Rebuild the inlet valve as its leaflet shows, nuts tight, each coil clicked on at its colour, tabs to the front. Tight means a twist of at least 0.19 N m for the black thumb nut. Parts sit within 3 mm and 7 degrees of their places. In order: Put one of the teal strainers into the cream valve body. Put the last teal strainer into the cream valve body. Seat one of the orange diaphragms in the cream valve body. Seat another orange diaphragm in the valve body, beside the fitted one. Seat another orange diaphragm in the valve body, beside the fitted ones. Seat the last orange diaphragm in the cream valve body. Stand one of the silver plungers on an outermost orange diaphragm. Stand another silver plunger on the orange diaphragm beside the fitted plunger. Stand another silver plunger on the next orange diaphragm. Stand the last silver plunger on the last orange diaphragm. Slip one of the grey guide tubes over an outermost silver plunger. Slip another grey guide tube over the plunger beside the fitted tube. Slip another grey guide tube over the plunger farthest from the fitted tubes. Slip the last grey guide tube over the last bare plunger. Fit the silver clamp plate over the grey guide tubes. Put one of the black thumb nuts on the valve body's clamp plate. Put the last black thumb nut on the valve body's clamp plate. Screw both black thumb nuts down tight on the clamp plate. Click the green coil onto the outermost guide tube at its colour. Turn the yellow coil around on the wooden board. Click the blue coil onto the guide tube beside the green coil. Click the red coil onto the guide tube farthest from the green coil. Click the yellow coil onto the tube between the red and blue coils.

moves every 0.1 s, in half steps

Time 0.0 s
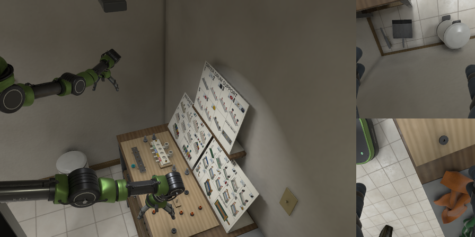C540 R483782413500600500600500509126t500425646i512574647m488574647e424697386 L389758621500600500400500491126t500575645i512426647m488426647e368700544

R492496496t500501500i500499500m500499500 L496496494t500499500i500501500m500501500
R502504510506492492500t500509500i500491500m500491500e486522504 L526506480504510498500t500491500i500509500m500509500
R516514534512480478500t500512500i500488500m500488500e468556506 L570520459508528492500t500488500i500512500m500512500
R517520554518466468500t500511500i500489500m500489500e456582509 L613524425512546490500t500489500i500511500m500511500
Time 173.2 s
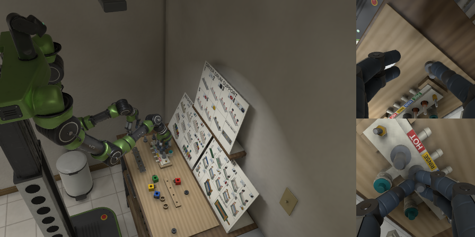C540 R484817548492600504401491513002t500491645i512509647m488511647e421755478 L436807580500600500554500584039t500529646i512473646m488473646e345769539

Rt500499500i500499500m500499500
Rt500499500i500502500m500502500
Rt500497500i500503500m500503500
Rt500496500i500505500m500504500
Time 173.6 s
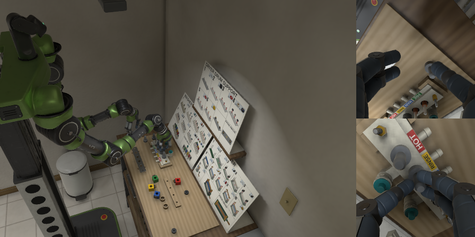C540 R484817548492600504401491513006t500489646i512510647m488514647e421755478 L436807580500600500554500584039t500529646i512473646m488473646e345769539

Rt500491500i500509500m500508500
Rt500492500i500511500m500509500
Ri500510500m500508499
Ri500507500m500506499
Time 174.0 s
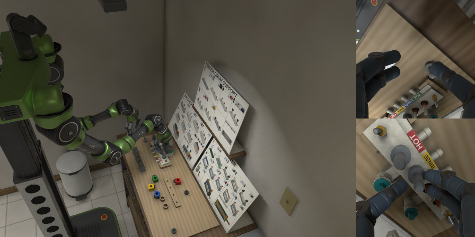C540 R484817548492600504401491513024t500481646i512521647m488522647e421755478 L436807580500600500554500584039t500529646i512473646m488473646e345769539

Ri500501500m500500499
Ri500498500m500497500
Ri500497500m500496500
L504498500
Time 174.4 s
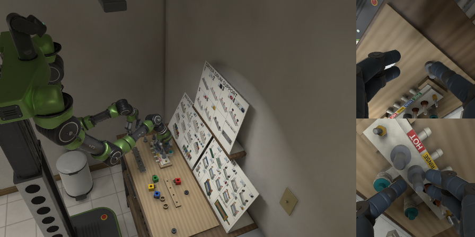C540 R484817548492600504401491513023t500480646i512520647m488521646e421755478 L436807580500600500554500584039t500529646i512473646m488473646e345769539

L516498502500502502500
R500492498 L536500508498502502500t500495500i500505500m500505500
R500480498 L560500515496502504500
R500464498 L584500521494502504500t500495500i500505500m500505500
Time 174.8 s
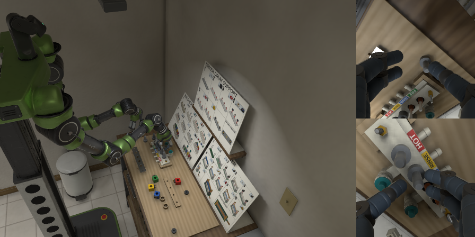C540 R484815548492600504401491513023t500480646i512520646m488520646e421755478 L443807582499600498555503584031t500525646i512477646m488477646e352769541

R498448496 L604498523492502506500t500495500i500505500m500505500
R492446482 L608502525492502504500t500494498i500504499m500504499
R485456456498502498500 L598508525492502504500t500498500i500502500m500502500
R473470426498504498500 L580518521494502504500t500494498i500505499m500505499
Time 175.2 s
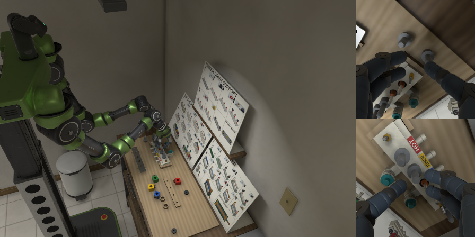C540 R483807544493600503401492513023t500480646i512520646m488520646e419757476 L461809587495600493556509583022t500520645i512480646m488480646e371766547

R463480400498506496500 L560528513496502502500t500502501i500499501m500499501
R457486383498506494500 L538532506t500495499i500504499m500504499
R453490377496506494500 L518534502t500502501i500499500m500499500
R453490377496506494500 L506526500t500502501
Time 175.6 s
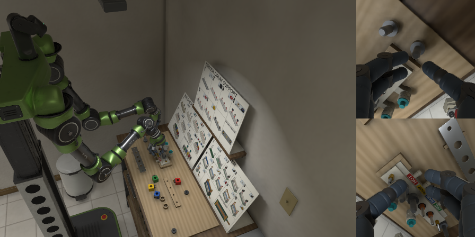C540 R475805524496600503402496517023t500480646i512520646m488520646e410765461 L468814588494599491556511582018t500518645i512482646m488482646e379764550

R453488377494508494500 Li500498501m500498501
R459492384 L500504500
R463498398496506496500 L500500500500500500500
R473510426
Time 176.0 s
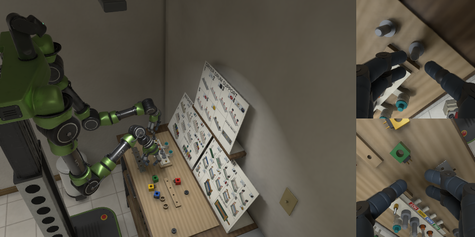C540 R469804505499600501402499521023t500480646i512520646m488520646e398769446 L468816588494599491556510582023t500520646i512481647m488481647e380764550

R483518456498502498500
R492520482 L498500498
hold
hold
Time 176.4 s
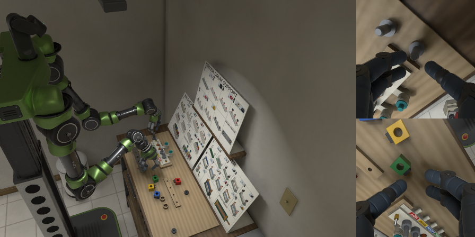C540 R467807501500600500402500521023t500480646i512520646m488520646e395769441 L468816588494599491556511582023t500520646i512481647m488481647e380764550

hold
hold
L498506498
L498514500t500495500i500505500m500505500
L498528500
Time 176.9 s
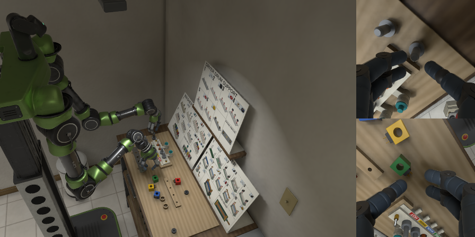C540 R467807501500600500402500521023t500480646i512520646m488520646e395769441 L468817588494599491556511582021t500519646i512481647m488481647e380764550

L498536502t500495500i500505500m500505500
L496534502t500495500i500506500m500506500
L498524502t500495500i500505500m500505500
L498512500t500495500i500506500m500506500
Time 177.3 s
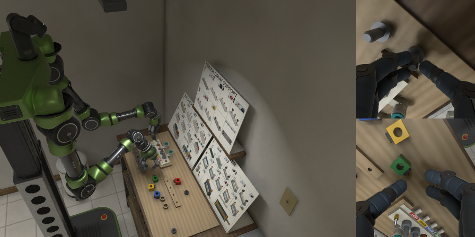C540 R467807501500600500402500521023t500480646i512520646m488520646e395769441 L468823589494599491556511582008t500513646i512488647m488488647e380764550

Lt500495500i500506500m500506500
Lt500499500i500506500m500506500
Lt500498499i500502499m500503499
L498490498t500494497i500504497m500504497
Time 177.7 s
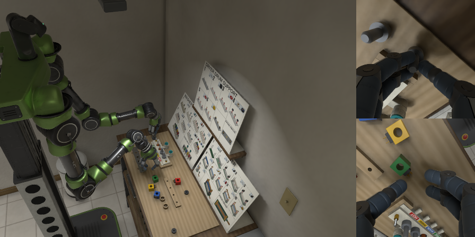C540 R467807501500600500402500521023t500480646i512520646m488520646e395769441 L468823589494599491556510582003t500512646i512491648m488491648e380764550

L498476496t500493497i500504497m500505497
L500454496t500493498i500505498
L500436494
L504430484t500493497
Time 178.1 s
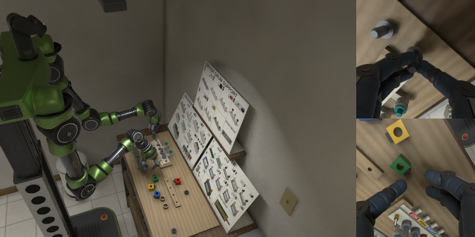C540 R467807501500600500402500521023t500480646i512520646m488520646e395769441 L468817588494599491556510582002t500510646i512491647m488491647e380764550

L506432470500502500500
L515438450
L521444432500504500500
L527456422
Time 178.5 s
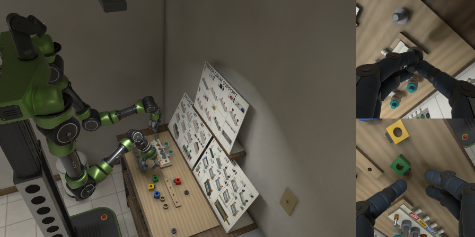C540 R467807501500600500402500521023t500480646i512520646m488520646e395769441 L471806581495600492557510582001t500509645i512491647m488491647e381763549

L529472420500504500500
L527496432
L521516448
L510528470498502502500
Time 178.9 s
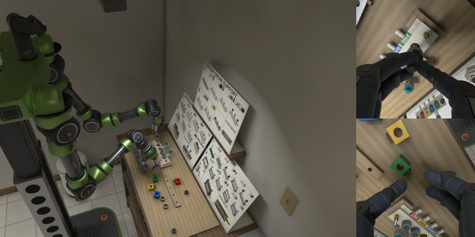C540 R467807501500600500402500521023t500480646i512520646m488520646e395769441 L475803570494600492558510581001t500509645i512491647m488491647e384762545

L504530486
L500520496
L498508498500500498500
hold
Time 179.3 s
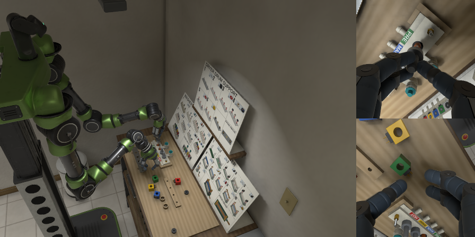C540 R467807501500600500402500521023t500480646i512520646m488520646e395769441 L476808567494599491559511580001t500509645i512491647m488491647e385762545

hold
hold
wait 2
L500500502
hold
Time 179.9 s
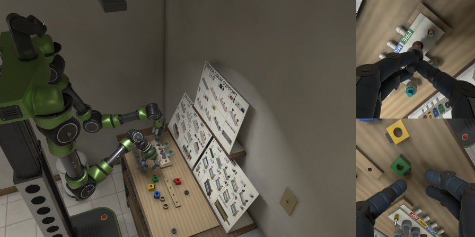C540 R467807501500600500402500521023t500480646i512520646m488520646e395769441 L476808567494599491559510580001t500509645i512491647m488491647e384762545

hold
hold
L498500500502500500500
L496502500504500500500
L496504500
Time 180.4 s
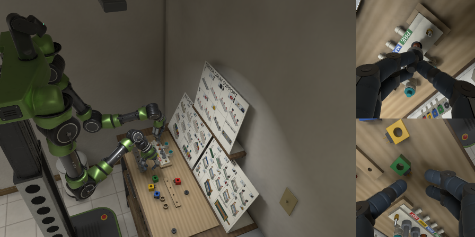C540 R467807501500600500402500521023t500480646i512520646m488520646e395769441 L477808567494600492559510580001t500509645i512491647m488491647e384762545

L496504498
L498506498502500498500
L500510498
L498518498
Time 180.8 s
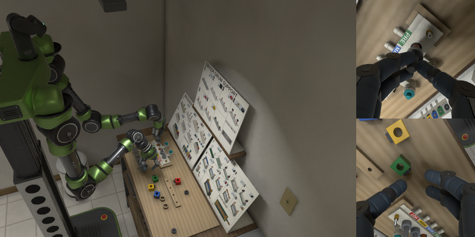C540 R467807501500600500402500521023t500480646i512520646m488520646e395769441 L476810567495600494559508580001t500509645i512491647m488491647e384763545

L498522500
L498522500
L498516500
L498508500
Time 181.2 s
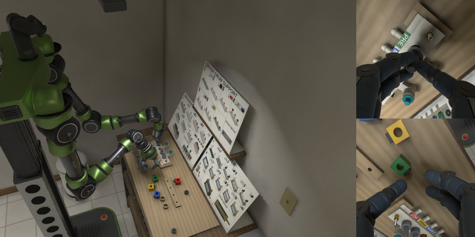C540 R467807501500600500402500521023t500480646i512520646m488520646e395769441 L476813567495600494559508580001t500509645i512491647m488491647e383763545

hold
hold
L498498502498500498500
L496500502
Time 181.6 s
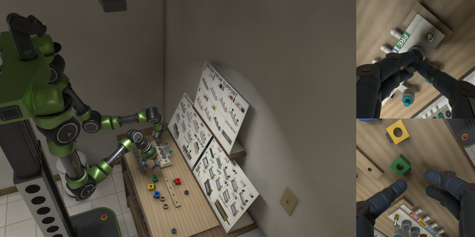C540 R467807501500600500402500521023t500480646i512520646m488520646e395769441 L476814567495600494559508580001t500509645i512491647m488491647e383763545

L496502502498500498500
L496502500
L496504500
L498508498
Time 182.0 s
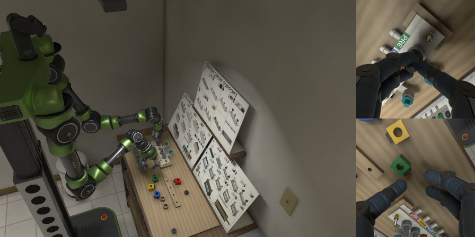C540 R467807501500600500402500521023t500480646i512520646m488520646e395769441 L476815568496600493559508580001t500509645i512491647m488491647e382763545

L498510498
L498510498
L496510498
hold
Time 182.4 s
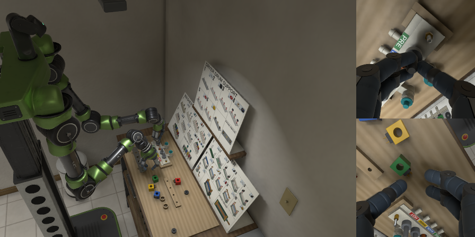C540 R467807501500600500402500521023t500480646i512520646m488520646e395769441 L476816568496600493559508580001t500509645i512492647m488491647e383763545

L496508498
hold
hold
L496498498
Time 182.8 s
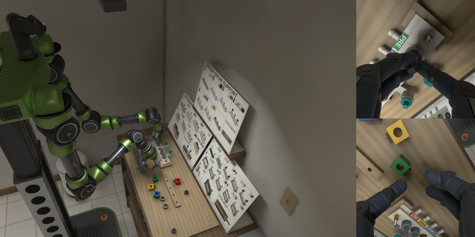C540 R467807501500600500402500521023t500480646i512520646m488520646e395769441 L476816568496600493559508580000t500509645i512492646m488491647e383763545

L496492498
L498492500
L500496500502500498500
hold
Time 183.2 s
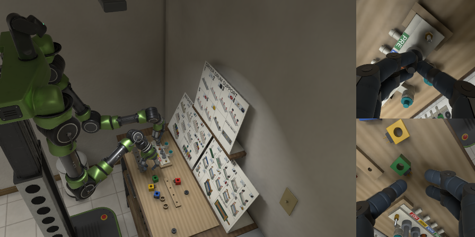C540 R467807501500600500402500521023t500480646i512520646m488520646e395769441 L476815568496600493559508580001t500509645i512492647m488491647e383763545

L498500500502500498500
L498504500
L498508500
L498510500
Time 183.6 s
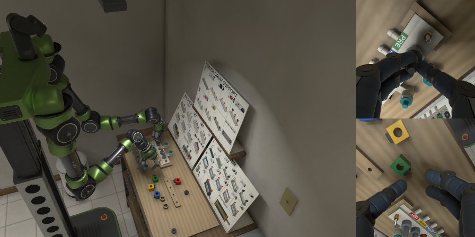C540 R467807501500600500402500521023t500480646i512520646m488520646e395769441 L476815568497600494559507580001t500509645i512492647m488491647e382763545

L498512500
hold
L496510498
hold
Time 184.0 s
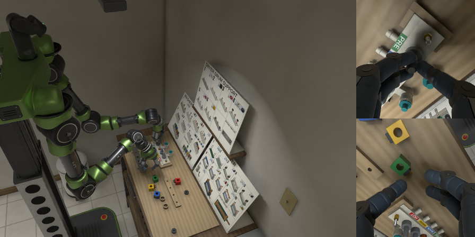C540 R467807501500600500402500521023t500480646i512520646m488520646e395769441 L476817568497600494559507580001t500509645i512492647m488491647e382763545

hold
hold
hold
L498498498
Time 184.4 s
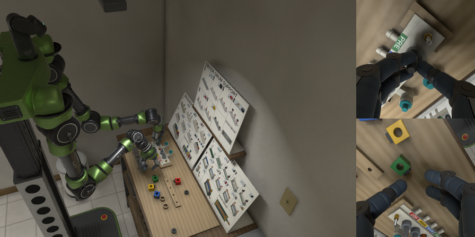C540 R467807501500600500402500521023t500480646i512520646m488520646e395769441 L476817568497600494559507580001t500509645i512492647m488491647e382763545

hold
hold
L498500498t500495498
Lt500499499i500501499m500502499
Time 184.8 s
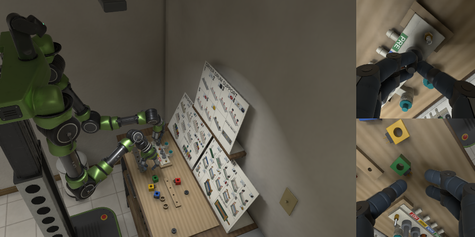C540 R467807501500600500402500521023t500480646i512520646m488520646e395769441 L476817568497600494559507580001t500509645i512492647m488491647e382763545

Lt500506500i500494499m500495499
Lt500510501i500490500m500491500
Lt500510501i500489500m500490500
Li500491500m500491500
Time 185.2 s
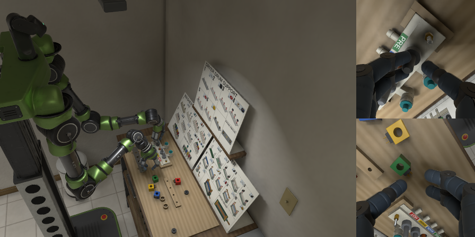C540 R467807501500600500402500521023t500480646i512520646m488520646e395769441 L476817568497600494559507580014t500516645i512486646m488485647e382763545

Li500493500m500494500
hold
L498496498
L498486498i500499501
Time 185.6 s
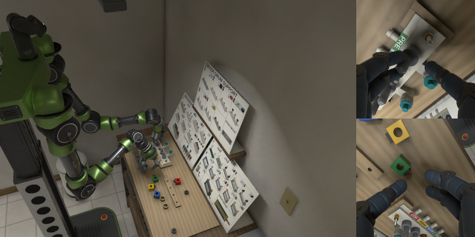C540 R467807501500600500402500521023t500480646i512520646m488520646e395769441 L476817568497600494559507580026t500521646i512478646m488478647e382763545

L498474500i500500501m500501500
L496458500i500502501
L496446502i500503500m500502500
L488448508500502500500i500503499m500502500
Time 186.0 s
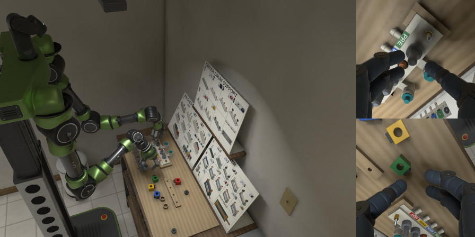C540 R467807501500600500402500521023t500480646i512520646m488520646e395769441 L476813568497600494559507580025t500521646i512478647m488479647e382763545

L476458514500504500500
L458480526498508502500
L442500535498512504500
L427520547498514504500
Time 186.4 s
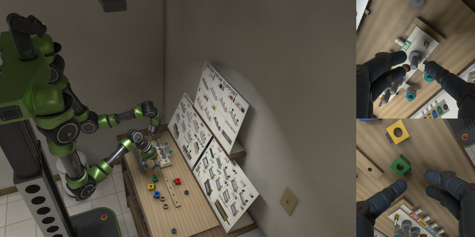C540 R467807501500600500402500521023t500480646i512520646m488520646e395769441 L470807572496600493562508578023t500521646i512480646m488480647e378765545

L417536551498514504500
L421542547498514502500
L434542539498512502500
L458536526
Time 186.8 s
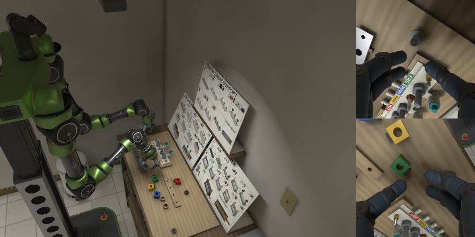C540 R467807501500600500402500521023t500480646i512520646m488520646e395769441 L457813580494599492569510572023t500521646i512480646m488480647e367767545

L478530512
L492518504
hold
hold
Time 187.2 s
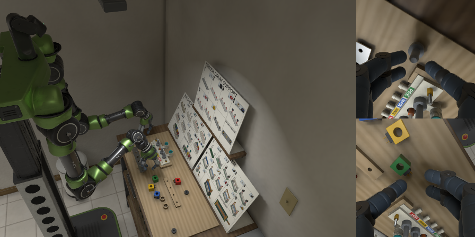C540 R467807501500600500402500521023t500480646i512520646m488520646e395769441 L454817582493599492569511571023t500521646i512480646m488480647e364768545

hold
L498504498
L500512496t500495500i500504500m500504500
L500524498t500494500m500505500
L500530498502502500500t500494500i500504500m500505500
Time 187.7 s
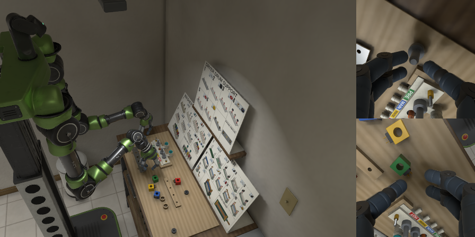C540 R467807501500600500402500521023t500480646i512520646m488520646e395769441 L454820582493599492569510571017t500517646i512483646m488483647e364768545

L498528500t500494500i500504500m500505500
L498520500t500494500i500504500m500505500
L498512500t500494500i500504500m500505500
Lt500494500i500504500m500505500
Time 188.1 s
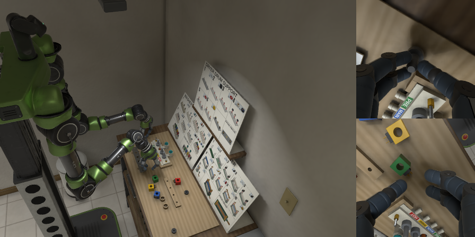C540 R467807501500600500402500521023t500480646i512520646m488520646e395769441 L454824582493599493570510571007t500511646i512487646m488488647e364768545

Lt500498499i500501500m500501500
L498498498t500496498i500503499m500503499
L498488498t500495497i500504498m500504498
L500472498t500493497i500505498m500505498
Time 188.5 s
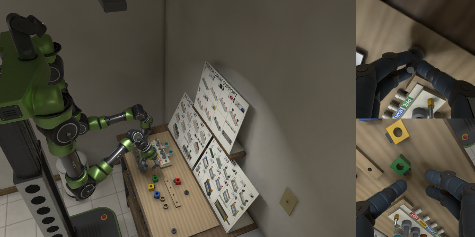C540 R467807501500600500402500521023t500480646i512520646m488520646e395769441 L454823582493599493570510571003t500509645i512488646m488489647e364768545

L506446494t500494498m500505498
L512426488t500494498
L520416476
L528418468
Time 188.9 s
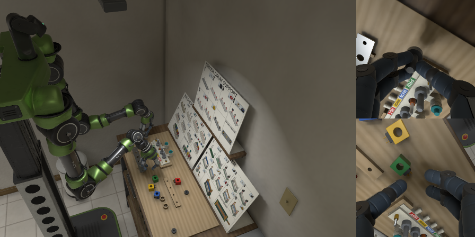C540 R467807501500600500402500521023t500480646i512520646m488520646e395769441 L457811579493600493570510571002t500508645i512488646m488489647e366768545

L540432458
L551448453
L567462437
L579474425498502500500
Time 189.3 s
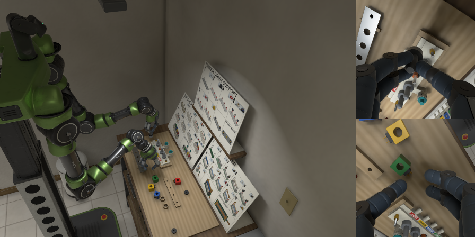C540 R467807501500600500402500521023t500480646i512520646m488520646e395769441 L467802570493600493570510571002t500508645i512488646m488489647e374766545

L581486421
L575498429
L553514449
L530530470
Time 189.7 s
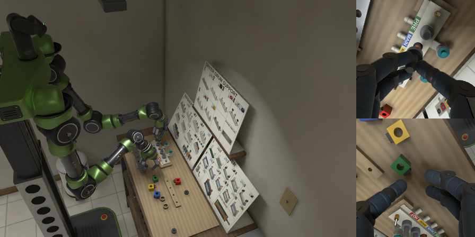C540 R467807501500600500402500521023t500480646i512520646m488520646e395769441 L479802560492599493571511570002t500508645i512488646m488489647e386762543

L510538488
L502536496
L498522500
L498510500
